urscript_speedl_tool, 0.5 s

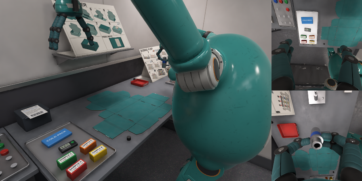R 212 248 1164, 2 100 1, 79 -1 -62, 24, tips 0 -23 129, 12 18 131, -12 18 132. L -219 63 590, -1 100 0, 62 0 78, 126, tips 0 75 145, 12 -74 147, -12 -74 147. Base. Camera 461, 0 38 92, 100 0 0

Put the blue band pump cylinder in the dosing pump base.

speedl(in_tool([0.000, 0.000, 0.000, 0.00, 0.00, 0.00]), a=5) # right
rq_move(237) # right
set_thumb([0.000, 0.000, 0.000]) # right
set_index([0.000, 0.000, 0.000]) # right
set_middle([0.000, 0.000, 0.000]) # right
speedl(in_tool([0.000, 0.000, 0.000, 0.00, 0.00, 0.00]), a=5) # left
rq_move(0) # left
set_thumb([0.000, 0.000, 0.000]) # left
set_index([0.000, 0.000, 0.000]) # left
set_middle([0.000, 0.000, 0.000]) # left
set_base([-0.061, -0.173, -0.003])
